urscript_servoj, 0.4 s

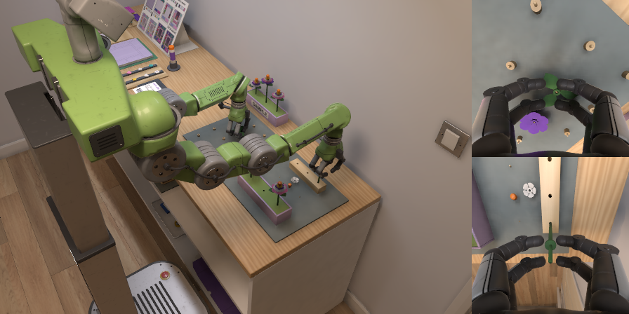R joints 3 48 15 36 137 124 134, 682 -232 115, 0 0 -100, 100 -2 0, 16, tips 19 -16 131, 18 16 131, -18 16 131, -18 -15 131. L joints 2 22 38 31 144 111 -9, 617 212 15, 0 0 -100, 88 48 0, 14, tips 18 16 130, 18 -14 130, -18 -15 131, -18 14 131. Torso joints 739. Base. Camera -178 -898 1180, 42 59 -69, 82 -57 0
servoj([0.0571, 0.8462, 0.2633, 0.6362, 2.3829, 2.1694, 2.3414]) # right
rq_move(222) # right
set_thumb([0.019, -0.016, 0.131]) # right
set_index([0.018, 0.016, 0.131]) # right
set_middle([-0.018, 0.016, 0.131]) # right
set_ring([-0.018, -0.015, 0.131]) # right
servoj([0.0280, 0.3919, 0.6628, 0.5372, 2.5156, 1.9374, -0.1616]) # left
rq_move(227) # left
set_thumb([0.018, 0.016, 0.130]) # left
set_index([0.018, -0.014, 0.130]) # left
set_middle([-0.018, -0.015, 0.131]) # left
set_ring([-0.018, 0.014, 0.131]) # left
set_torso([0.739])
set_base([0.000, 0.000, 0.0000])

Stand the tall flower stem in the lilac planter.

servoj([0.0539, 0.8443, 0.2644, 0.6379, 2.3818, 2.1711, 2.3435]) # right
rq_move(235) # right
set_thumb([0.019, -0.014, 0.130]) # right
set_index([0.018, 0.013, 0.130]) # right
set_middle([-0.018, 0.013, 0.130]) # right
set_ring([-0.018, -0.012, 0.130]) # right
servoj([0.0282, 0.3929, 0.6610, 0.5364, 2.5165, 1.9360, -0.1611]) # left
rq_move(255) # left
set_thumb([0.018, 0.014, 0.130]) # left
set_index([0.018, -0.011, 0.129]) # left
set_middle([-0.018, -0.011, 0.129]) # left
set_ring([-0.018, 0.010, 0.129]) # left
set_base([0.000, 0.000, -0.0002])
